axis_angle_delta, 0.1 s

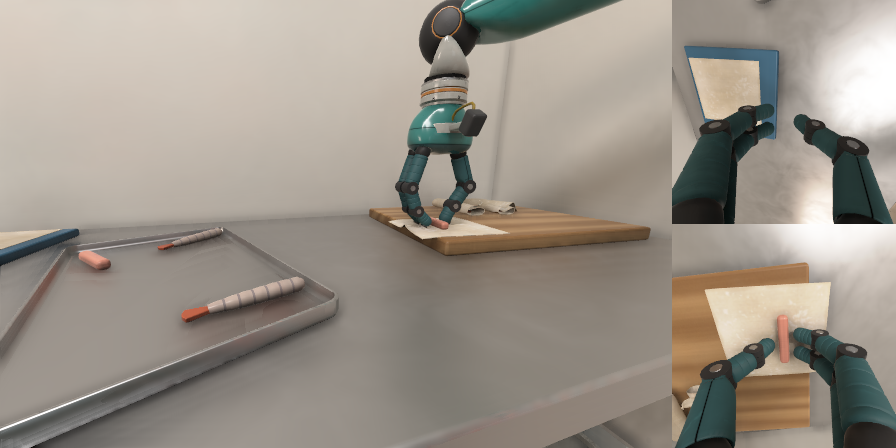R 503 -283 888, 0 0 -100, 14 99 0, 20, tips 0 -19 146, 12 18 147, -12 18 147. L 507 308 936, 19 0 -98, -98 1 -19, 21, tips 0 20 145, 12 -19 146, -12 -18 147. Base. Head -18 12. Camera 183 -29 954, 93 -30 -21, -31 -95 0

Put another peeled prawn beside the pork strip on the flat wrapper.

right position: 0.0 0.0 0.5; gripper: 2.0; thumb: 0.0 0.0 0.0; index: 0.0 0.0 0.0; middle: 0.0 0.0 0.0
left gripper: 2.2; thumb: 0.0 0.0 0.0; index: 0.0 0.0 0.0; middle: 0.0 0.0 0.0
base: 0.0 0.0 0.0
